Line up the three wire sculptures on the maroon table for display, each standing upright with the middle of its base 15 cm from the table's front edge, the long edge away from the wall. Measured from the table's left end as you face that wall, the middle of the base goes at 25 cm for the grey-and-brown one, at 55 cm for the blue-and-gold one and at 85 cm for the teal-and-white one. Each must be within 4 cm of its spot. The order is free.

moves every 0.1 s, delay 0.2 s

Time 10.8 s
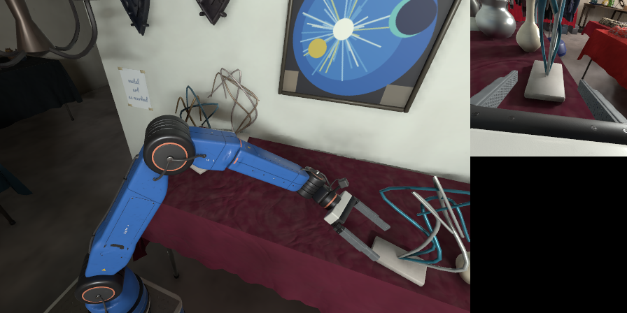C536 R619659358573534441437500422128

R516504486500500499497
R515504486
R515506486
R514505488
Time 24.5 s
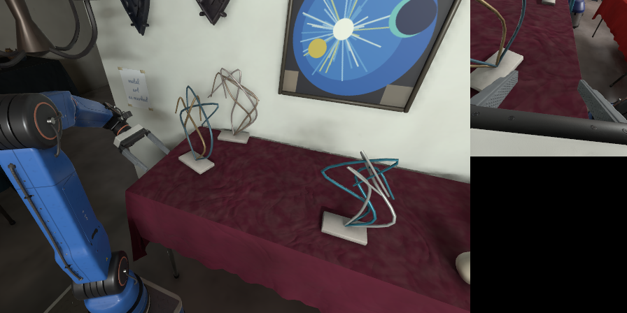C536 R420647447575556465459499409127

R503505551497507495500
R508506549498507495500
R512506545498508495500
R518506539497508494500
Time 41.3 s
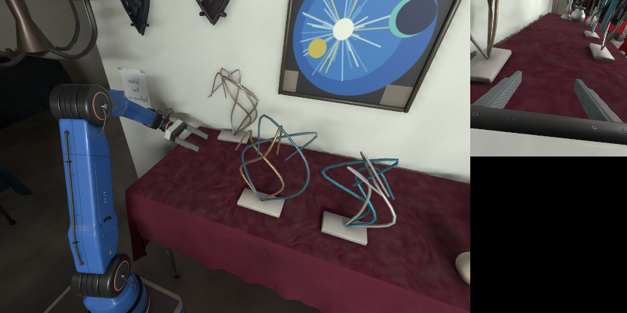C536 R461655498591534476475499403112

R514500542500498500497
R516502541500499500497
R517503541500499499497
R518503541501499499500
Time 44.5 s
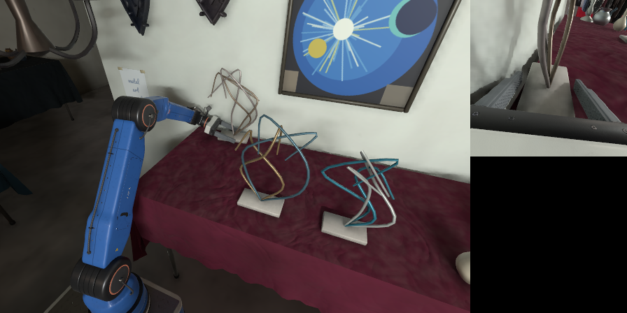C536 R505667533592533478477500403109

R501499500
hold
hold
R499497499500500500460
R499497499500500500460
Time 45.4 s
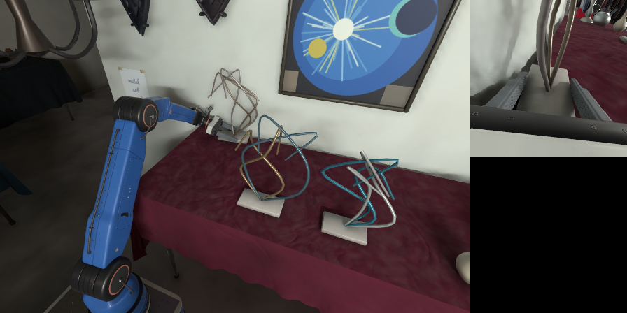C536 R507667532592532478477500403090

R500498500500500500490
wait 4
R499494499
R499490498
R498486496
R497483494
R493481488
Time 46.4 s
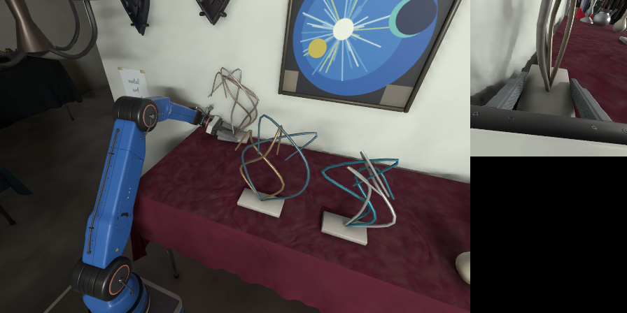C536 R507666532592533478477499403090

R490481482500501500500
R488484478500502500500
R488491478500502500500
R488494478
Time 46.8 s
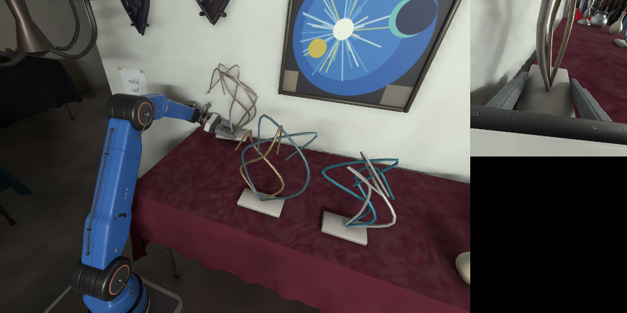C536 R504660527592533477476500403090

R489496478499501500500
R490496478499502500500
R490497478
R490497478500502501500
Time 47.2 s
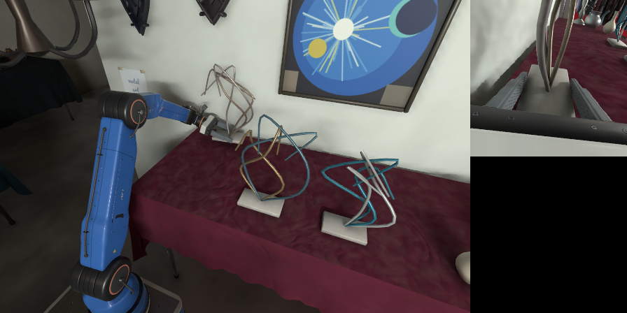C536 R500659518592532476475500403090

R490497478
R490497478
R489495478499501500500
R490496477
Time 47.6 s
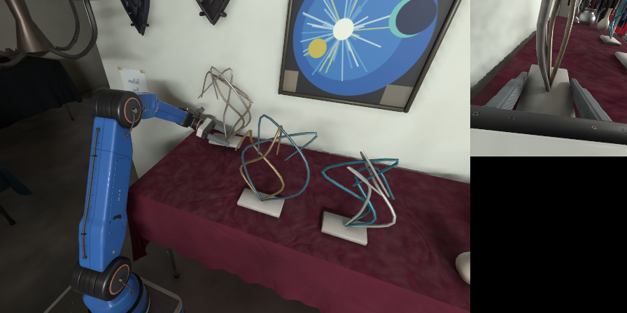C536 R497660509591533475473500404090

R490496476499502500500
R489496477
R488496478
R488496478500501500500
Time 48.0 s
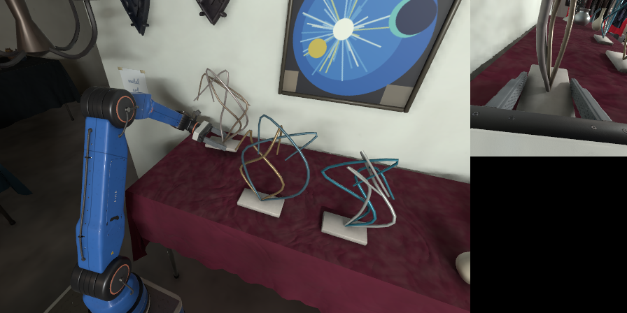C536 R493660500591532473472500404090

R489497478
R489496477
R489496477499502501500
R488495476
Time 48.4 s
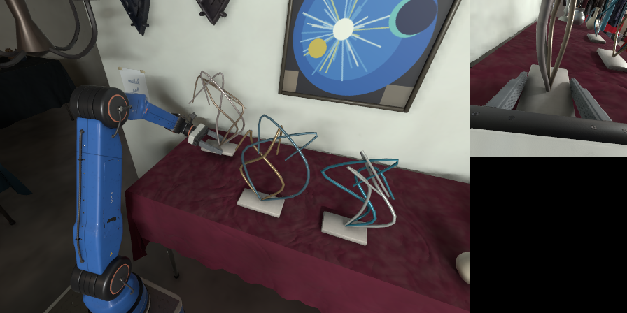C536 R489660491591532473471501404090

R488496477
R489496477
R489497477500502500500
R489497477
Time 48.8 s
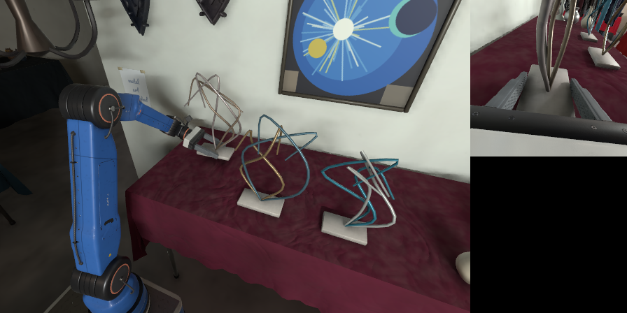C536 R485659482590532471470500405090

R488497477
R489497477499501501500
R489497476
R490497476499501500500
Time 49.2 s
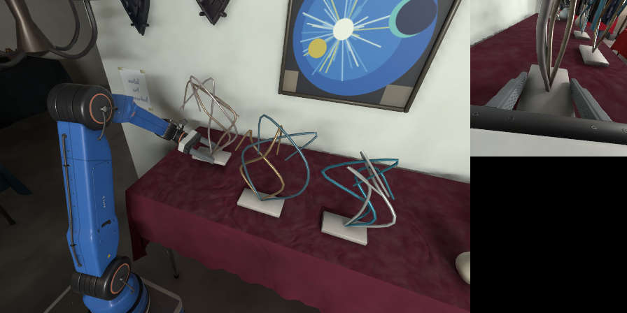C536 R481659473590532470468501405090

R489496476
R489497476499502500500
R489497475
R490497475500502501500
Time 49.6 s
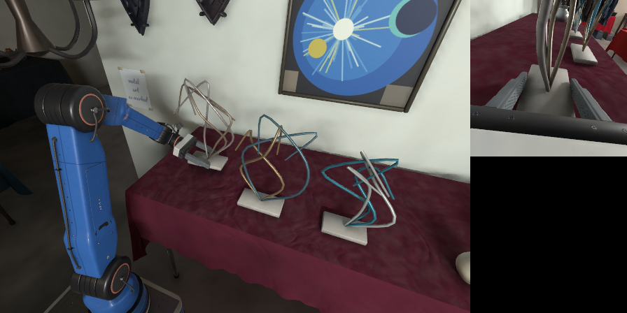C536 R477660463590532469467500405090

R490497475
R490497475
R489497476499501500500
R490496478
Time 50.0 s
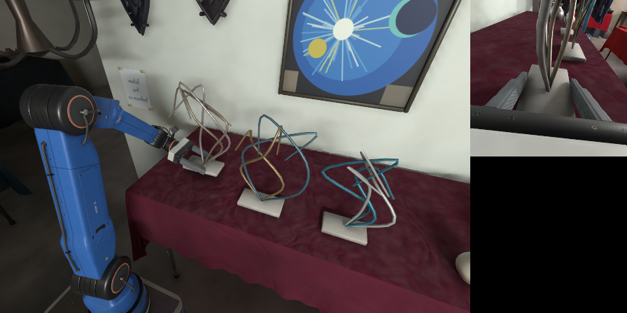C536 R473660454589533468466500406090

R491496482499502500500
R492496486
R494497490
R496497494
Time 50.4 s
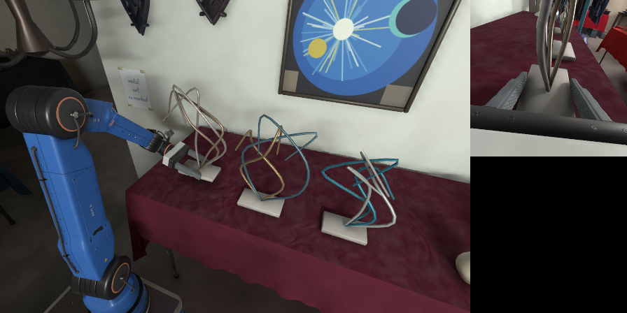C536 R470660445588532466464500407090

hold
hold
hold
R499497497
R498497495
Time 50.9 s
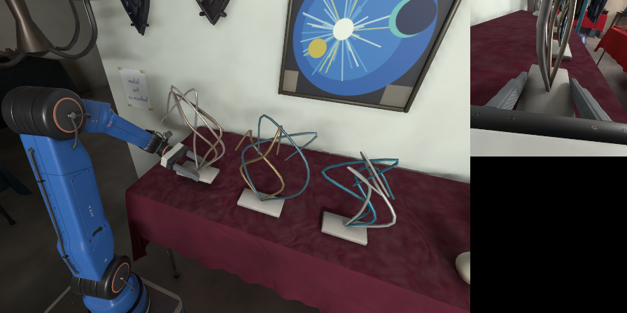C536 R469660443588532465464499407090

R496497492
R495498490
R495500488
R496502488
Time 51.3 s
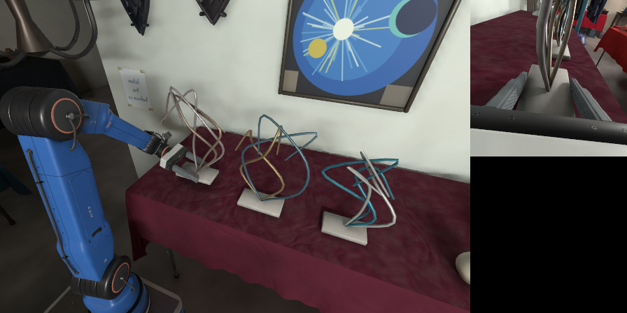C536 R468660441588532466464499407090

R496503489
R496503490
R497504491500501500500
R497504493
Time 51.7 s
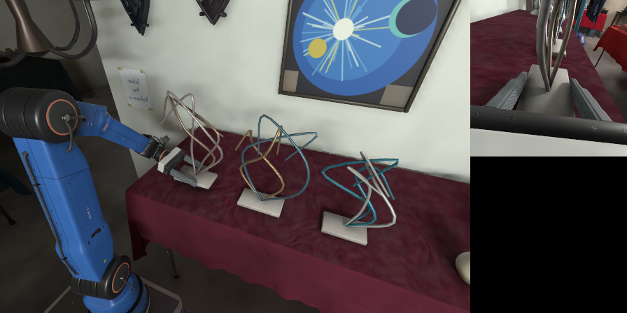C536 R467662437588532466464500407090

R498505495
R498505496
R498504498
R498502499
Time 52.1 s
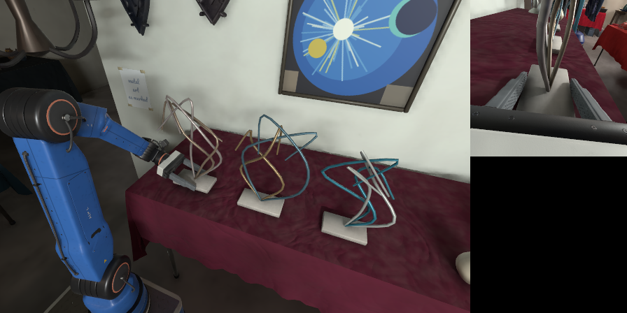C536 R466665434588532465463500407090

R498499499
hold
hold
hold
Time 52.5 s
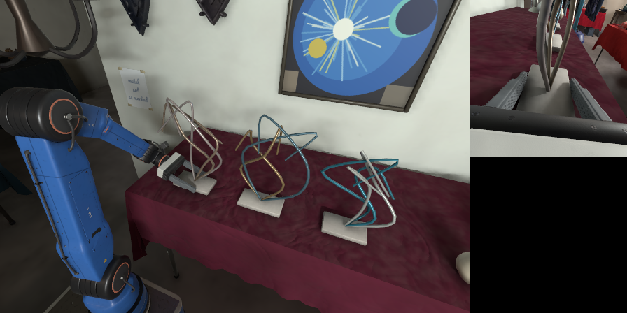C536 R466667434588532465463500407090

R499499500500500500532
hold
hold
hold
hold
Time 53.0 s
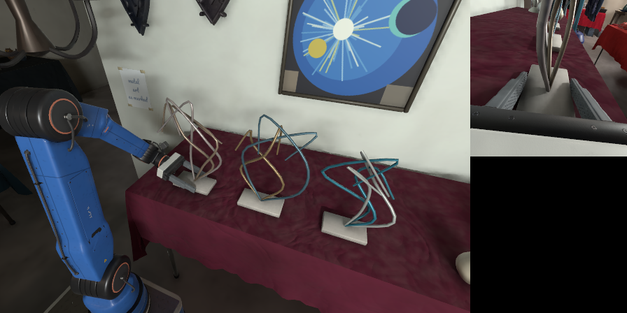C536 R466667434588532465463500407090

hold
hold
R495498501
R490498503500500500503
R484497506
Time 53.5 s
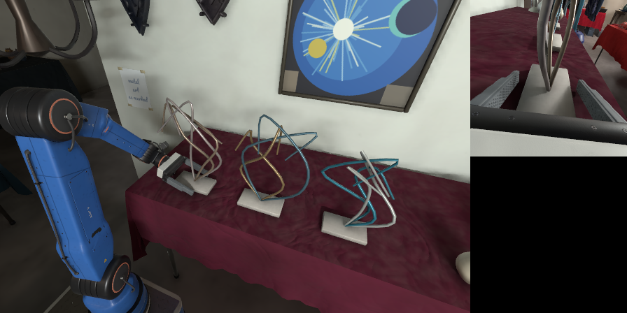C536 R466667434588532465463500407122

R479496508500500500506
R474495511
R471494513
R469493513
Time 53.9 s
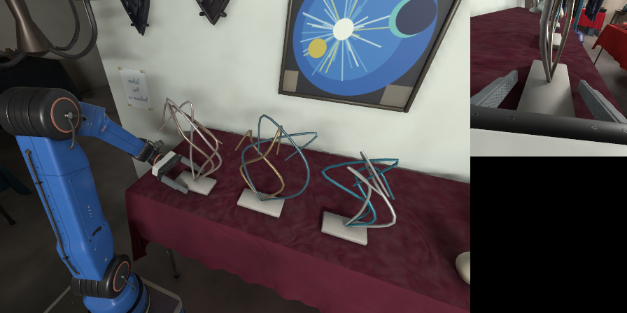C536 R459666437588532465463500407128

R469491512
R469489512
R470487512
R469486511
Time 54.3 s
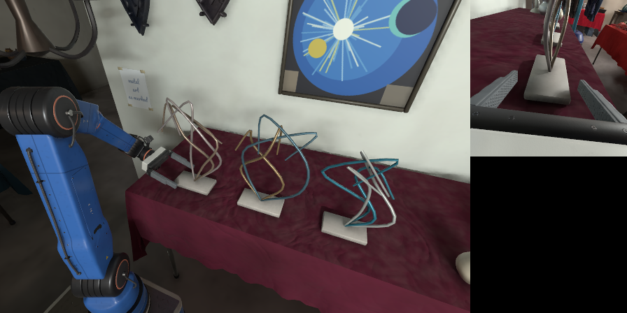C536 R447664442588532465463500407128

R469485511
R469485511501500502500
R470485512501500503500
R470485510502500504500
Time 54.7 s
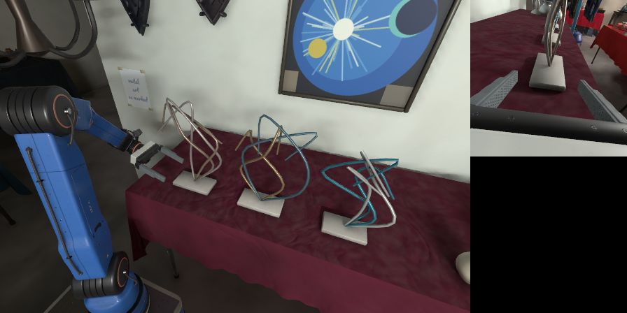C536 R434659447588532465463500407128

R470486511502499504500
R470485509502499504500
R471485509501499504500
R471484509501499504500
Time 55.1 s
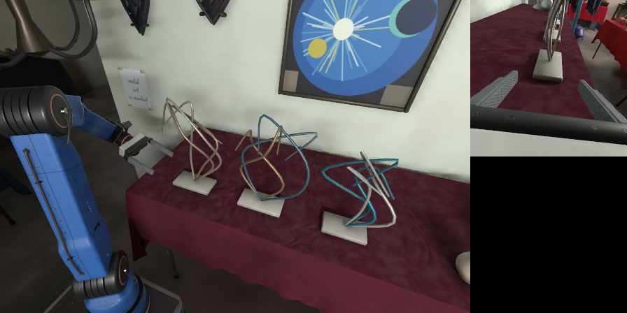C536 R422653451586538467465500406128

R471484509501499504500
R473485507502500504500
R478487505502500503500
R483489503501500502500
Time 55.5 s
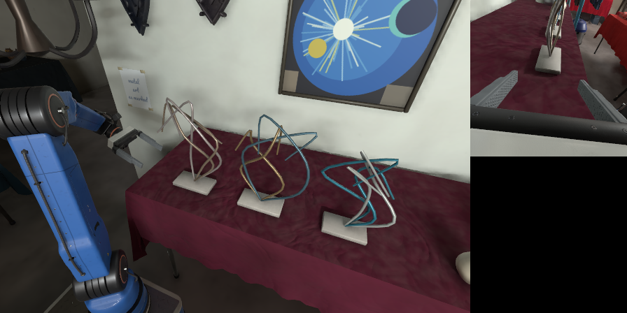C536 R410648455585544469466499406128

R488492502500500502500
R494495501500500501500
hold
hold
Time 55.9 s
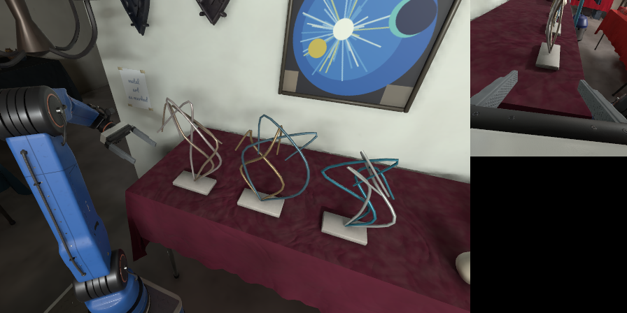C536 R404644456583547470466499406128

hold
hold
hold
R500499499
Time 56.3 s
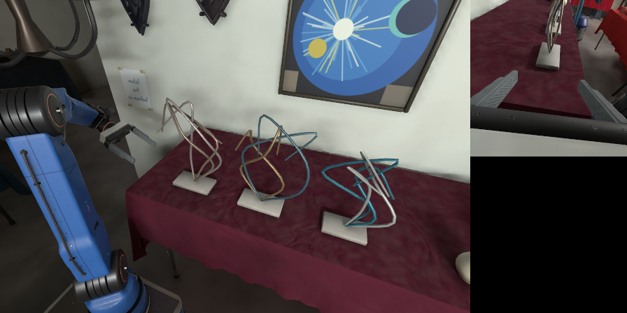C536 R404644457583547470466499406128

hold
hold
hold
hold
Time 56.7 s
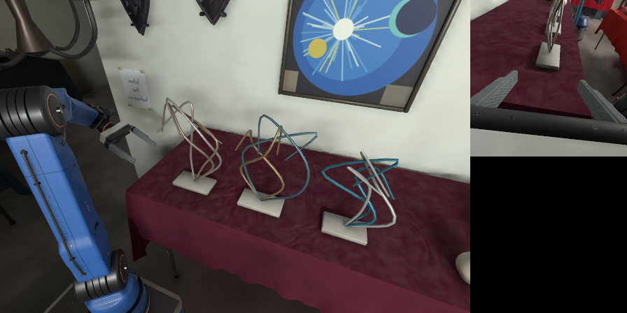C536 R404644457583547470466499406128

done
